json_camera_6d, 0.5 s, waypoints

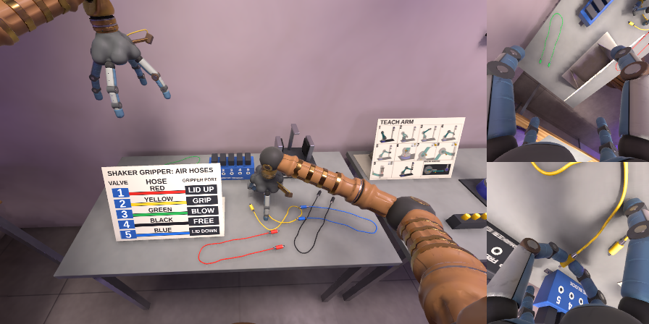R 95 129 932, 0 50 87, -100 0 0, 9, tips 0 -14 163, 127 0 171, 0 15 164, -128 0 171. L -362 -220 667, 0 72 69, 100 -2 3, 195, tips 0 110 179, 110 0 179, 0 -110 179, -110 0 179. Base. Camera 783, 0 -72 -70
{"right": {"position": [0.095, 0.129, 0.932], "rotation": [0.002, 0.867, -0.499, -1.000, 0.001, -0.002], "gripper": 0.009, "thumb": [0.000, -0.014, 0.163], "index": [0.127, 0.000, 0.171], "middle": [0.000, 0.015, 0.164], "ring": [-0.128, 0.000, 0.171]}, "left": {"position": [-0.362, -0.220, 0.667], "rotation": [-0.037, -0.694, 0.719, 0.999, -0.025, 0.027], "gripper": 0.195, "thumb": [0.000, 0.110, 0.179], "index": [0.110, 0.000, 0.179], "middle": [0.000, -0.110, 0.179], "ring": [-0.110, 0.000, 0.179]}, "base": [0.000, 0.000, 0.000]}

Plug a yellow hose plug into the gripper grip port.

{"right": {"position": [0.095, 0.126, 0.937], "rotation": [0.002, 0.875, -0.484, -1.000, 0.001, -0.001], "gripper": 0.000, "thumb": [0.000, -0.010, 0.161], "index": [0.128, 0.000, 0.171], "middle": [0.000, 0.010, 0.160], "ring": [-0.128, 0.000, 0.171]}, "left": {"position": [-0.362, -0.220, 0.667], "rotation": [-0.037, -0.694, 0.719, 0.999, -0.025, 0.027], "gripper": 0.195, "thumb": [0.000, 0.110, 0.179], "index": [0.110, 0.000, 0.179], "middle": [0.000, -0.110, 0.179], "ring": [-0.110, 0.000, 0.179]}, "base": [0.000, 0.000, 0.000]}
